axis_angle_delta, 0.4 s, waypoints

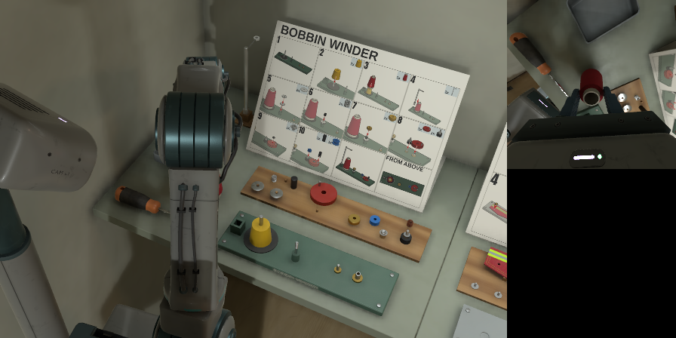R 449 126 97, 0 0 -100, 85 -52 0, 45. Base. Camera -419 -249 1046, 66 21 -72, 31 -95 1

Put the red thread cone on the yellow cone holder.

position: 0.0 -0.1 1.4; gripper: 3.6
base: 0.0 0.0 0.0
